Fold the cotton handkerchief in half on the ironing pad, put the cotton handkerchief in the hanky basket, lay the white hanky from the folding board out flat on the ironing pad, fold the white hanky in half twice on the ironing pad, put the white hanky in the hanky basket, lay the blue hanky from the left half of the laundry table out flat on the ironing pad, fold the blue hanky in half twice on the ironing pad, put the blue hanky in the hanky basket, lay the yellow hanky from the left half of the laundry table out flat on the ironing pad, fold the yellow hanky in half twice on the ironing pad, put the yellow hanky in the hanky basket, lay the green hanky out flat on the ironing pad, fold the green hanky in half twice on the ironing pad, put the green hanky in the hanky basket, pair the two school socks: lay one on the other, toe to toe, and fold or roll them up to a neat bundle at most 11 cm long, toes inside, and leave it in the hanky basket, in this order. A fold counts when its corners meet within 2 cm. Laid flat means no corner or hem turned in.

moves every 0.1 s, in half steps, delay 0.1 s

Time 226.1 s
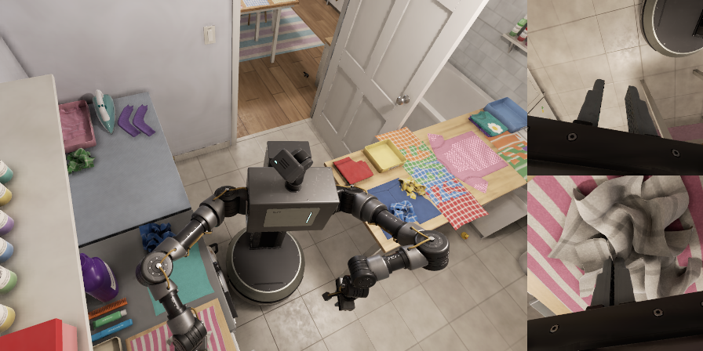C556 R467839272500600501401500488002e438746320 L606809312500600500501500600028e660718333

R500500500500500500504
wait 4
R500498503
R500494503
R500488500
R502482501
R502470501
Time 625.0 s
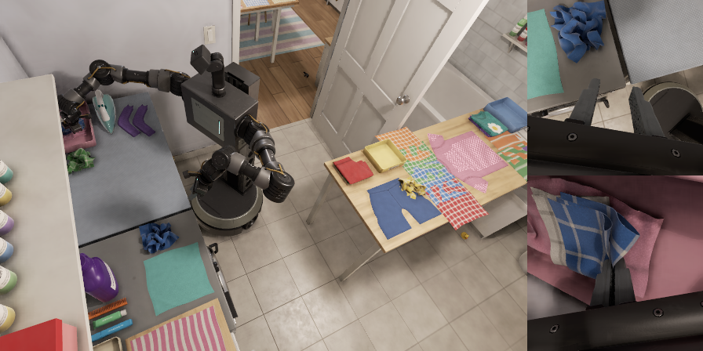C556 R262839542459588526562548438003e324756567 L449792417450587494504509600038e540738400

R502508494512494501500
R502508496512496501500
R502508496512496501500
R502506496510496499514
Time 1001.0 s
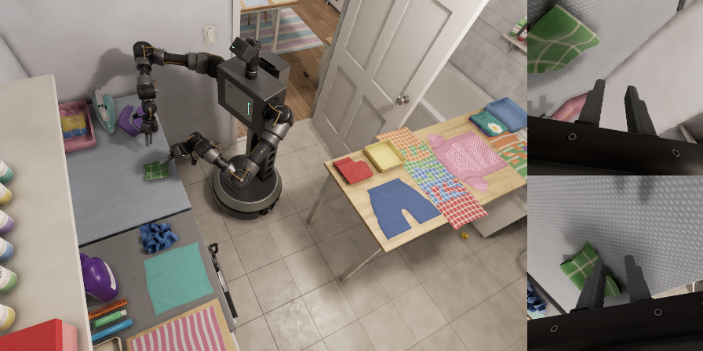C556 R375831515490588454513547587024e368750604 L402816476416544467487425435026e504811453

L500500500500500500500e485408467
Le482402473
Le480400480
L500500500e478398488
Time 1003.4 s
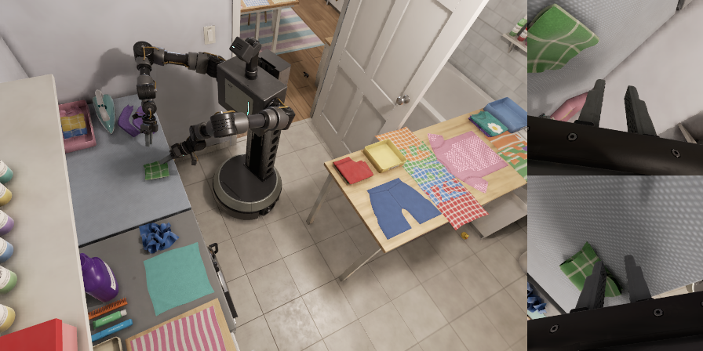C556 R375831516490588454513547587024e368750604 L402816476416544467487426435026e483730467

R508500486500496500500 L511500489500496500500e506494497 B500500483
R512498476500496500500 L518500481500494500500 B500500481
R515498470500494500500 L522500474500494500500 B500500480
R517500464500492500500 L524500471500494500500 B500500479
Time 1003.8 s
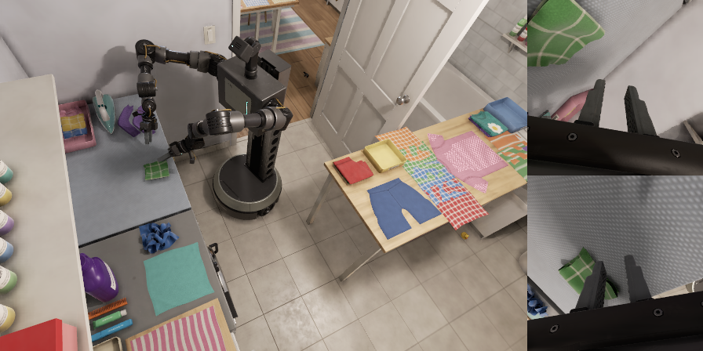C556 R373831520489588454515547587024e371750609 L399816480415544469485425435026e477730468

R516500461500492500500 L528500469500492500500 B500500478
R518500460500492500500 L529500467500492500500 B500500479
R518498460499492502500 L528498466500492500500 B500500481
R518500458499492502500e506494461 L529500464500492500500 B500500482
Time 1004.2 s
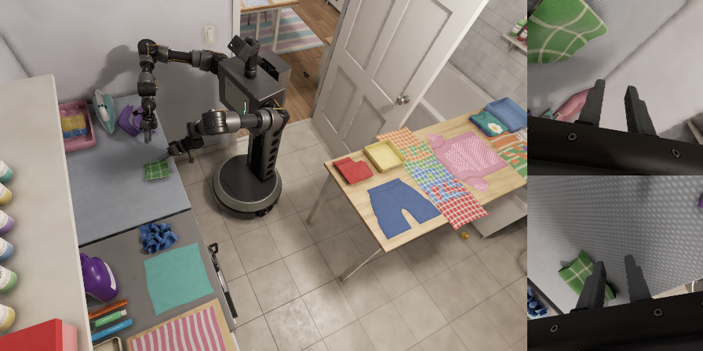C556 R373831521489588455516547587024e372750610 L398816481415544470484426435026e474729468

R517498460500494500500 L528500468500492500500 B500500484
R516500467500494500500 L525500471500492500500e506494495 B500500488
R512500471500494500500 L521500476500494500500 B500500492
R511500475500494500500 L517500480500494500500 B500500495
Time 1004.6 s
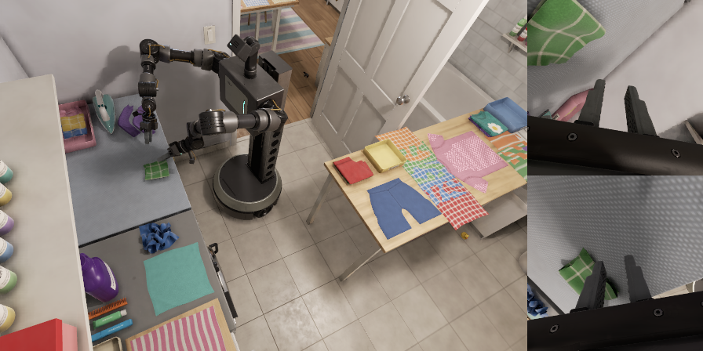C556 R374831519489588454515547587024e375749610 L399816479416544469485426435026e471728467

R510498480500496500500 L515500483
R509500484500496500500 L512500487500496500500
R507500487 L508500489
R503500492 L505500494
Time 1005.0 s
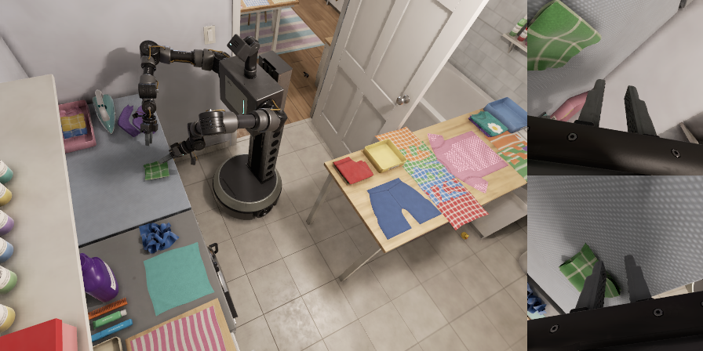C556 R375831516490588454513547587024e376750607 L401816477416544468486426435026e471728466

hold
R501500498
hold
R500498500
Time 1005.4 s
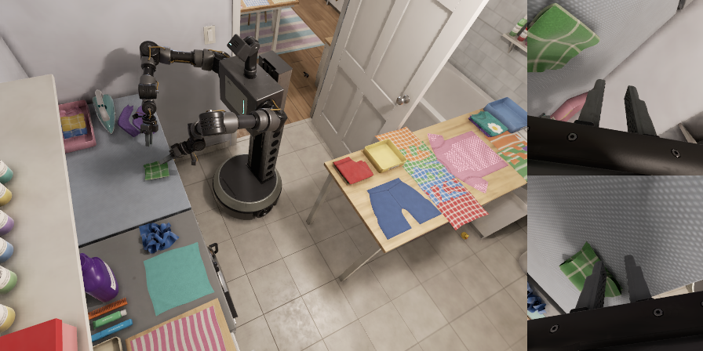C556 R375831516490588454513547587024e376750606 L402816476416544467486426435026e472728465

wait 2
R505500496500502500500 L501502496505494496500e505508486
R511500491 L500502490510488493500e510514475
R518502486497504500500 L499504484517484487500e514516471
R521502481496506499500 L498506482521480485500e514514473
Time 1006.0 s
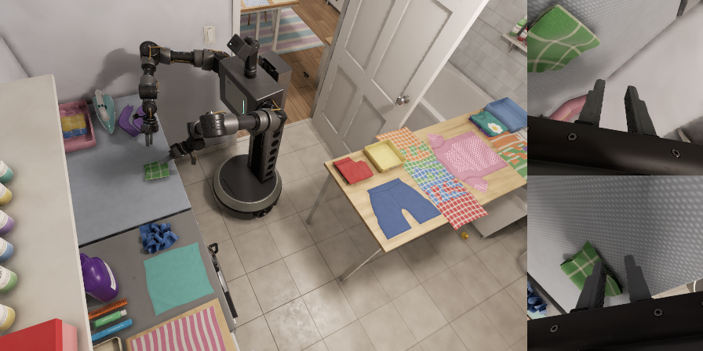C556 R376831515490588454514547587024e376750605 L402816475419547466487428432026e473730463

R521502481496506499500 L500506483523478485500e513504482
R520500482497506500500 L500504483523478485504
R520500482497506500500 L500504483522478484500
R523500482497506500500 L501504481523478482500
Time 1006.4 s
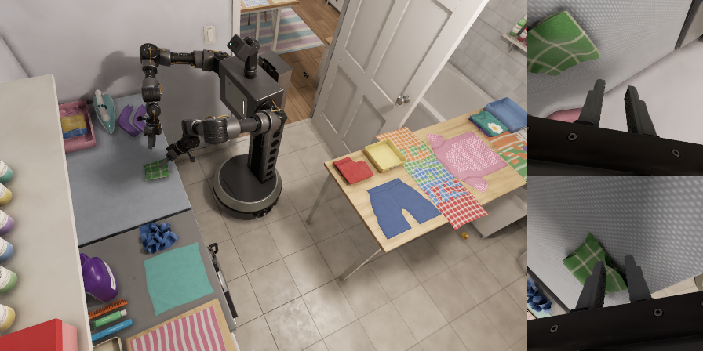C556 R381831510487587452518550585024e377751600 L401817471432563463492443418029e476731459

R521502481496506499500 L500504483524478483500
R522502479496506499500 L500504483523478485500
R521502481497506500500 L499506484522478484500
R523502482497506500500 L499506484522478484504
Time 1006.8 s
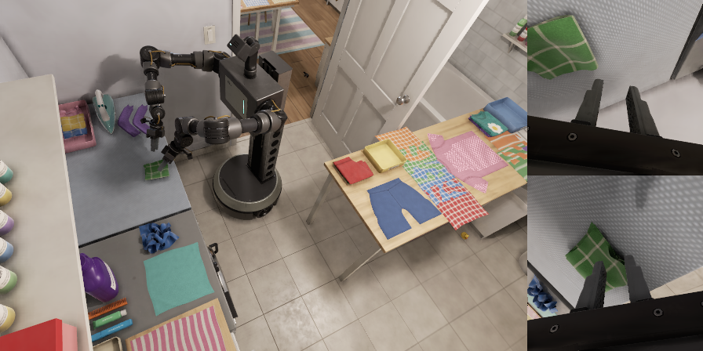C556 R385831507486586450521552583024e377751597 L401818468444575464498456410030e477730458

R521502481497506500500 L501508486523478482500
R520504480497504500500 L502508484524478483500
R516506477497504500500 L501512486523478485500
R516508477497504500500 L501516486522476484500
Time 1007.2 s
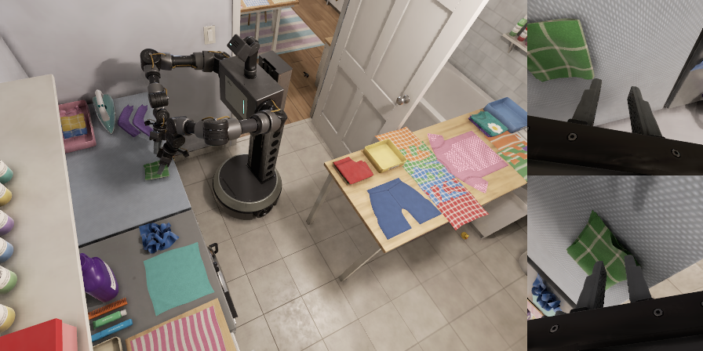C556 R389832502483585449524553581024e379753591 L401820464461588471510473404034e476733457

R515508479497504500500 L501518488522478484500
R515510479497504500500 L501518488522478484500
R515510479498504499500e511504471 L502520487522478484500
R516508477498504499500 L501520486522478484500
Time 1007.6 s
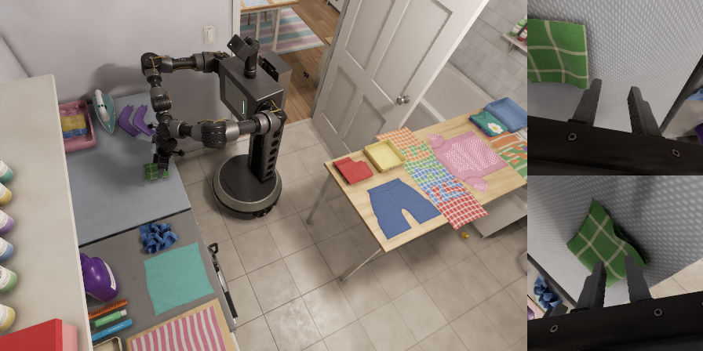C556 R392834498482584448526555579024e380754587 L402824462474594479522485404034e474736458

R514508478 L501518488522480484500
R513508482497502500503 L501514491519482487504
R509504487 L500510493514486491500
R506504492 L501506496509490494500
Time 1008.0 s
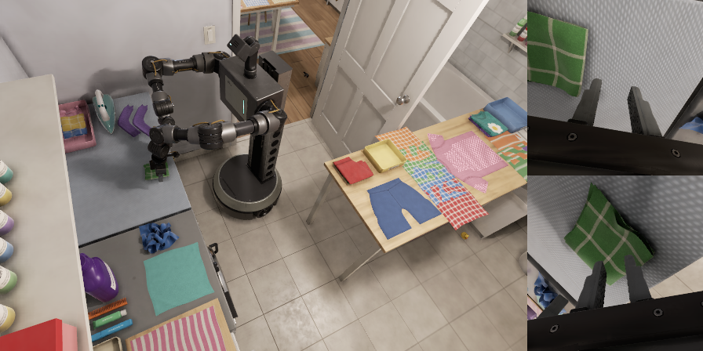C556 R395836493481583448528556578027e383756581 L402828459489599492536497407038e469742461

R504508495500502500495
R501512498 L500502500
R502518501 L500500500500500500500
R500522503 L500500500
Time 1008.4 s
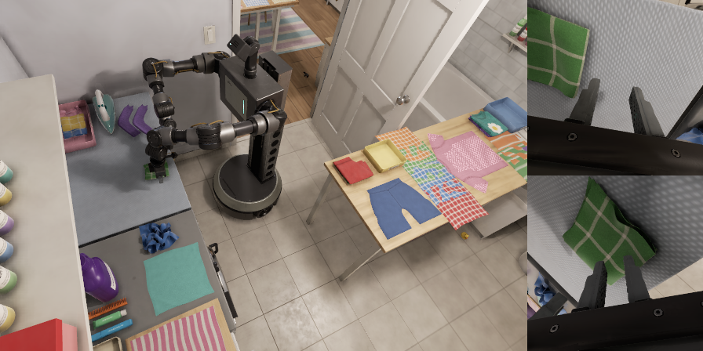C556 R396837492480583448529556578022e383757580 L402828459491599495538499408038e468743462

R499524504
R498520503
R500516503
R502510501
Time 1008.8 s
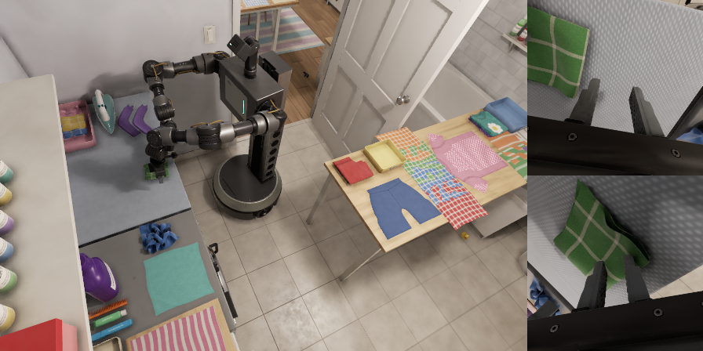C556 R395842493480583448529556578022e383761580 L402828459491599495539499408038e468743462

R500506500
hold
hold
R500500500 L500502500
R500490503 L496506505
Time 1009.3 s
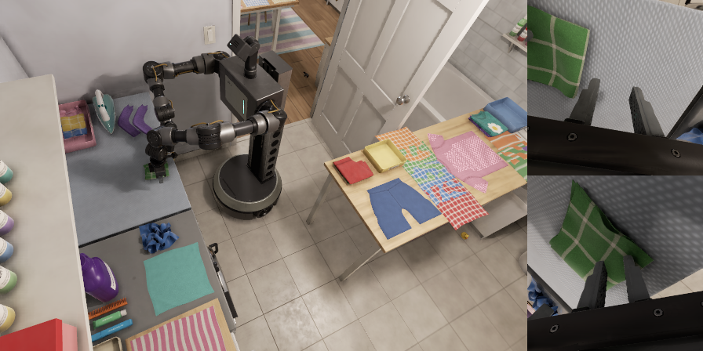C556 R395843493480583448529556578022e383761580 L402828459491599495538499408038e468743462

R501480506 L495512511
R505470511 L489516522
R511468515497502500507e499470509 L486516529
R521476522496506502500 L484516533
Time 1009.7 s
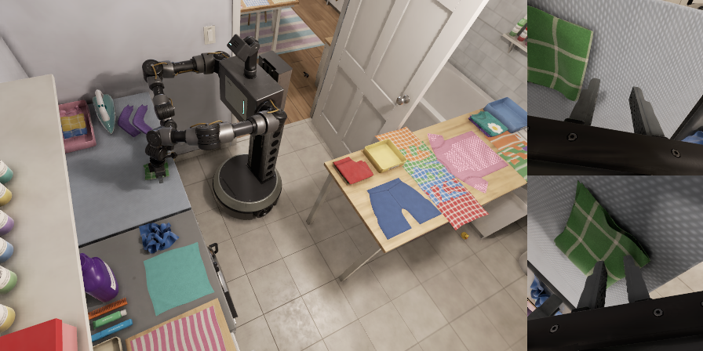C556 R396839495480583448529556578022e382757582 L400831462491599495539499408038e466745464

R527484527493510503512 L484514533
R533492529493512503500 L483514534
R533494529493512503506 L483512534
R535498523496512502500 L483512534
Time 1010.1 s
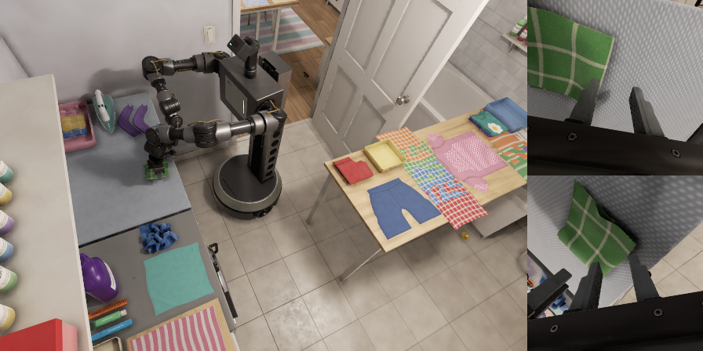C556 R401836499476580446533560573034e382755582 L397833468491599495539499408038e463747468

R537502517499514502500 L484512533
R537506510499514502500 L483514530
R535508506499512502508 L486512527
R528508503500510500500 L490508520
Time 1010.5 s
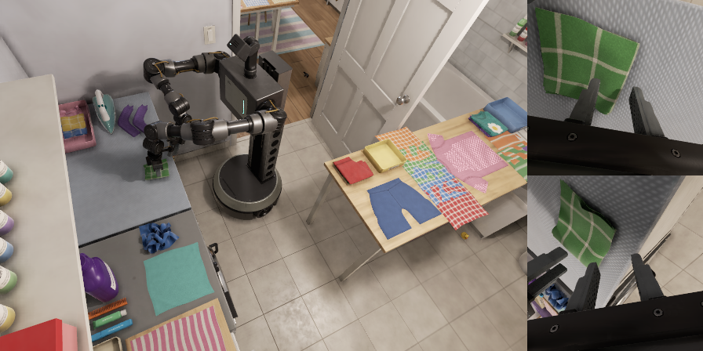C556 R409836503469578446539562568047e387754573 L393837475491599495538499408038e459751474

R520506502 L492504514
R510502503502504501500
hold
R500500500 L500500500
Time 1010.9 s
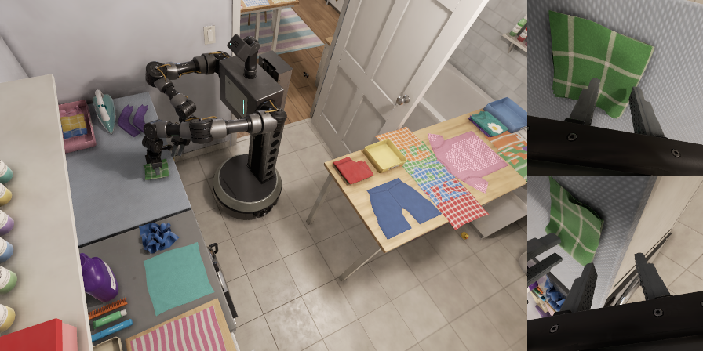C556 R413837504467579448542562566048e390754569 L392837478491599495538499408038e458751476

hold
hold
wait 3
R499500502
hold
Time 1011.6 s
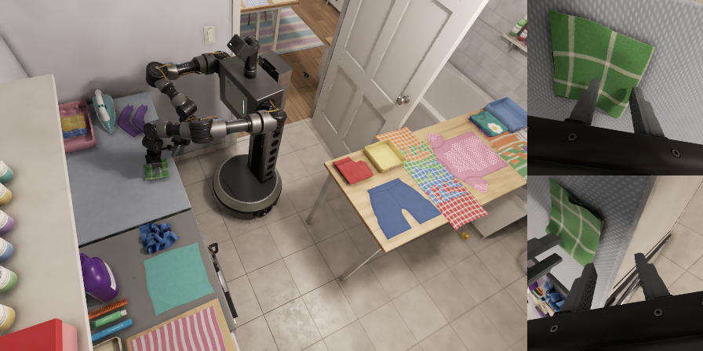C556 R413837504467579448542562567048e390753569 L392837478491599495538499408038e458751476

hold
hold
R504502501 L499504504
R507504500498498499500 L495508511
R509506501 L490514517
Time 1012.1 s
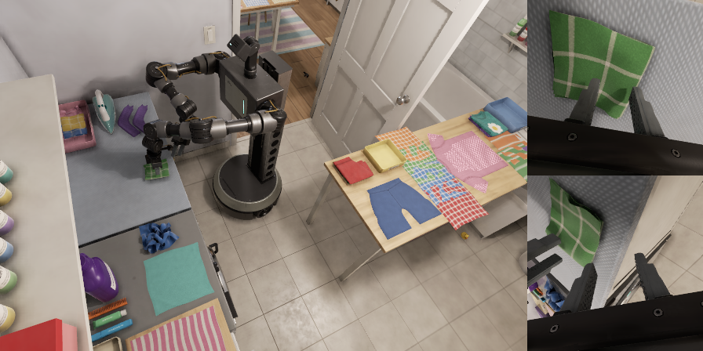C556 R413838504467579448542562567048e390754569 L392838478491599495539499408038e457752477

R509506501497498500500 L489518522
R510506500498498503500 L489520522
R513506499498496503500 L490520517
R513506499 L495522514
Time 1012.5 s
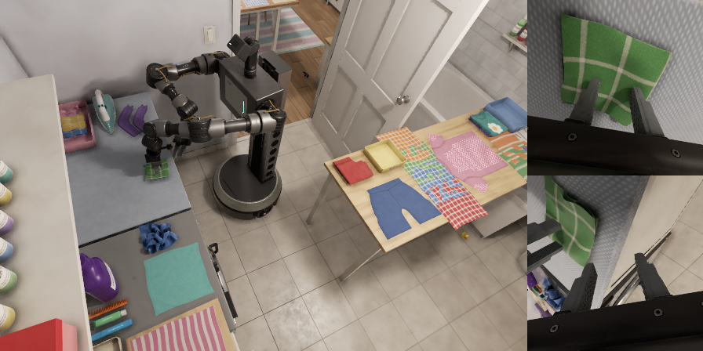C556 R415839504467578446541563566048e390755568 L390841482491599495539499408038e456754480

R509506501 L497522508
R506504499497498500500 L498518503
R506502499 L499514502
hold
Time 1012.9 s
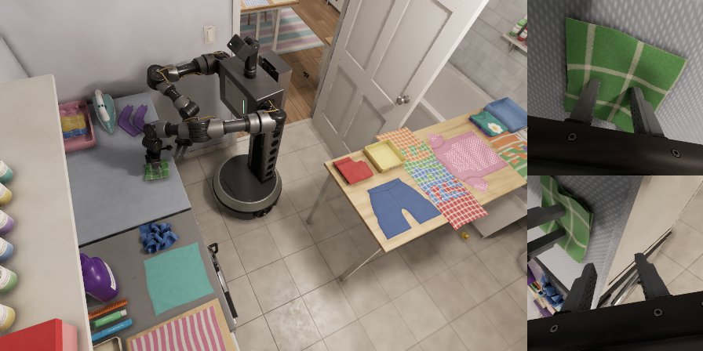C556 R417840504468577444539564566048e391757567 L389846484491599495539499408038e454758482

hold
hold
hold
R500502500 L503502502501498498500
R502502501 L508502506
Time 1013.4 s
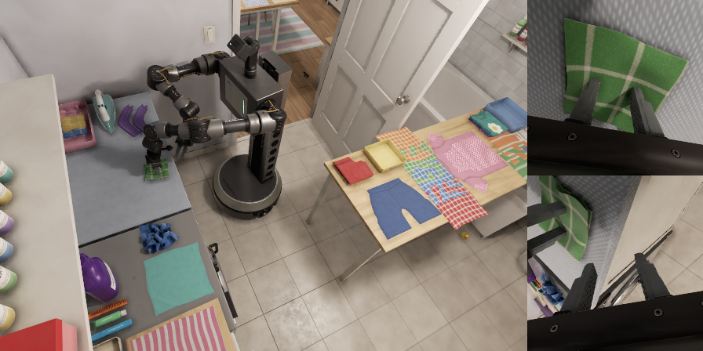C556 R417840504468576444539564566048e391757567 L389846484490599495539499408038e454758482

R504502501 L513502509501496498500
R504502501e507494490 L517502510501494498500
R506502502 L520502510501492498500
R506502502 L520502510501492498500
